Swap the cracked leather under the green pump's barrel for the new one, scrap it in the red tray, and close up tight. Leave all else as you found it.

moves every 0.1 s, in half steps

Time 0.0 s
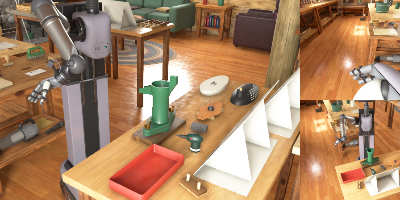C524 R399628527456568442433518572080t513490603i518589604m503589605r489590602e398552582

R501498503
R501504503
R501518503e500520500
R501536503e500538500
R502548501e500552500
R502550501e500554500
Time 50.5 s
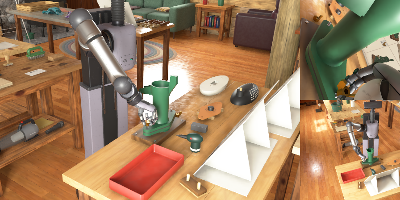C524 R503659545501600500599499513011t513527604i520551605m505550604r492534551e438561567

R501462503
Rr500501498
hold
hold
hold
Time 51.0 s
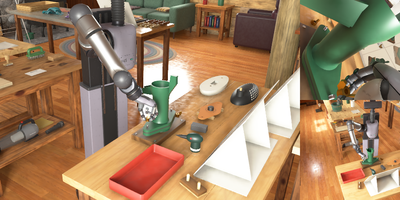C524 R503654545501600500599499513011t513527604i520551605m505550605r492535548e438558570

R479500491501512498500r500501499
R459502483502526494500
R442514479503538492500
R437528480502540494500
R440542482499542497500
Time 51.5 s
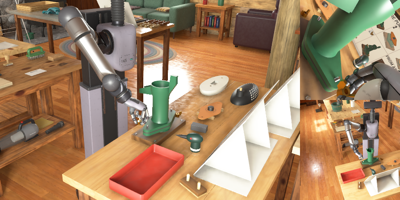C524 R495656541504600500600496495011t513527604i520551605m505550605r492536547e428560569

R447550486500542500500
R451554491500542500500
R451558494500544500500
R453556498500542500500
R460556500502538501500
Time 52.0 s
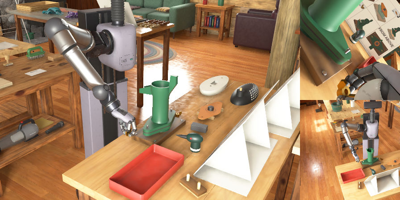C524 R483669539505600499592495461011t513527604i520551605m505550605r492536547e414570566

R476552501
R490548501499510502500t500510497i499493498m500496498
R500532500t500503499i500498499m500499499
R502518501t500499500i500501500m500501500
R503506502500498500500t500498500i500502500m500502500
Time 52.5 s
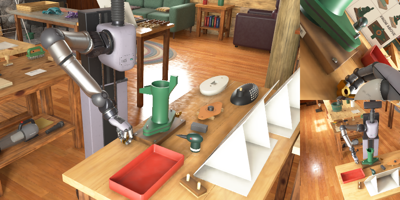C524 R480677539504600499589496455014t513525604i520552605m505551605r492536547e409580564

Rt500497500i500503500m500503500
Rt500496500i500504500m500504500
Rt500488500i500510500m500511500r500499504
Rt500487500
Rt500487500r500499504
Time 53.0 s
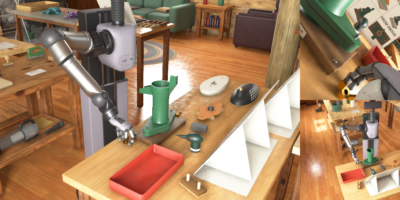C524 R481677539504600499589496456034t512515604i520562605m505562605r492535550e410580564

Rt501490500m501503501r500499504
R499490502i500501500m501502501r500499504
R499460502r500499504
R502434501501500498500t500500501i500503500m500502500
R510432499509506489500t499504501
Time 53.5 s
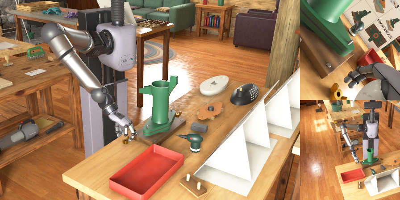C524 R481670539505600500589495456044t513508604i520565605m505565606r492534555e410575566

R519446496520512480500t499503500i500504500m500503500
R526456493529516474500m500503500
R529460493533516471500t500498500i499503500m500504500
R530460498533514471500t500498500
R530460505532512473500t500496500i500504500m500504500e502498501
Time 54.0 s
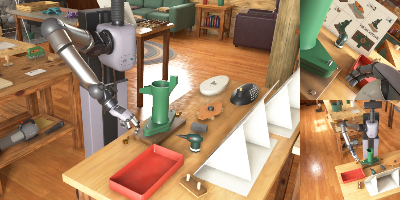C524 R487661538524595519583490445047t512509605i520569605m505569605r492534556e410571568

R532462514532510473500i500503500e502498501
R532464516532510473500t500496500i500504500m500504500e503500499
R532466521534508474500e502504497
R529468521535506475500t500496500i500503500m500503500
R528470523537506476500
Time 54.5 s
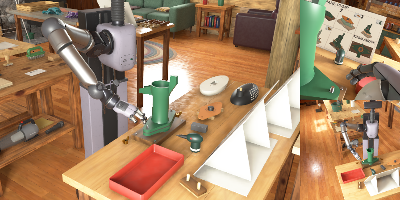C524 R494653542543581539577490437057t512504605i520574605m505574605r492534556e411571568

R526470522537506476500t500496500i500504500m500503500
R526470522537506476500i500503500m500503500
R526468522537506476500t500497500i500504500m500504500
R523468523537506476500
R523468523538504479500t500497500i500503500m500504500
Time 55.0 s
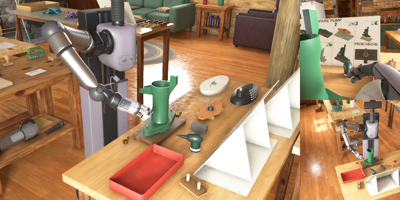C524 R500646548558559557573495431066t512500605i520579605m506579605r492534556e410573566

R522466521538504479500
R518470519534502481500
R513480513523502487500i500501500
hold
hold
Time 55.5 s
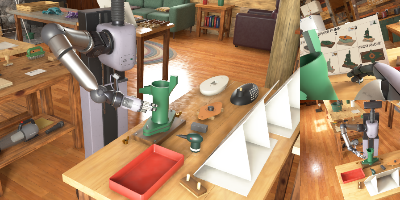C524 R503641551564541565571501430070t512498604i520581605m506581605r492534556e410575566

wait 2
Rt500498500i500502500r500500502
Rt500496500i499505500m499503500r500500515
Rt500493499i498507499m498506500r498513536
Rt501493499i498506499m498508500r497539544
Rr497551531
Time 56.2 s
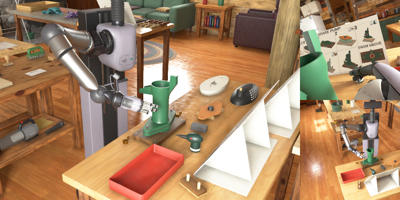C524 R503641551564541565571501430080t512492604i518588605m504586606r490544591e410576565

Rr500544511
Rr501521500
Rr501511499
R506500509
R526508529
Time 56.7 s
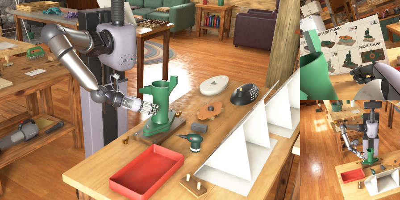C524 R503641551564541565571501430080t513489603i518589604m503589606r490590603e410576565

R545516549498500499500e509526487
R556520561
R556520561
R552516556
R541510546501498498500
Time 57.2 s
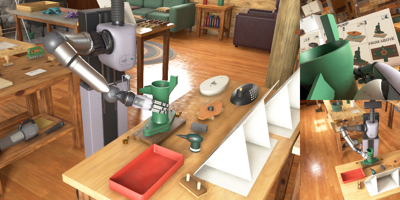C524 R514645563564541565571500430080t513489603i518589604m503589606r490591603e412583562

R526504529
hold
hold
Rt499510501i500491501m500494499r500494500
Rt499516501i500485501m500488499r500488500
